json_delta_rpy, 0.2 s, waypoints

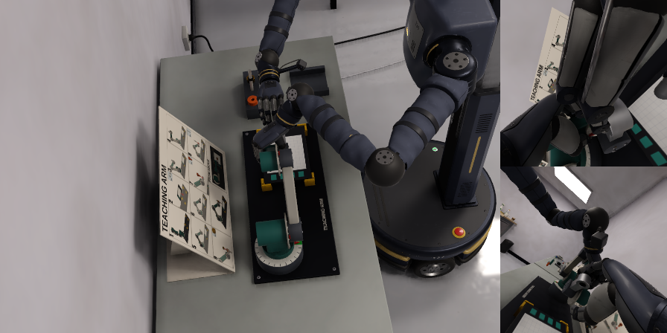R 528 169 174, 0 77 -63, -1 63 77, 59, tips 15 13 124, 21 87 126, 4 88 126, -12 81 122, -28 82 109. L 569 285 155, 0 44 -90, -100 -1 0, 4, tips 14 -27 122, 22 -50 126, 5 -42 121, -12 -47 122, -27 -57 109. Base. Camera 521 1337 1625, 6 -58 -81, -99 6 -12

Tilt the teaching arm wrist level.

{"right": {"position": {"x": -1.3, "y": -17.6, "z": -25.3}, "rotation": {"roll": -0.4, "pitch": 0.0, "yaw": -0.1}, "grip": 0.47, "thumb": {"thumb_x": 0.7, "thumb_y": -0.5, "thumb_z": 0.0}, "index": {"index_x": 0.0, "index_y": -8.0, "index_z": -1.0}, "middle": {"middle_x": 0.2, "middle_y": -8.2, "middle_z": -0.6}, "ring": {"ring_x": 0.0, "ring_y": -0.3, "ring_z": 0.0}, "little": {"little_x": 0.1, "little_y": 0.2, "little_z": 0.0}}, "left": {"position": {"x": 0.2, "y": -2.4, "z": 5.6}, "rotation": {"roll": 0.0, "pitch": 0.2, "yaw": 0.1}, "grip": 0.00, "thumb": {"thumb_x": 2.8, "thumb_y": -25.9, "thumb_z": -9.0}, "index": {"index_x": -4.0, "index_y": 21.3, "index_z": -10.5}, "middle": {"middle_x": 0.0, "middle_y": 0.2, "middle_z": -0.1}, "little": {"little_x": 0.4, "little_y": 0.1, "little_z": 0.0}}}
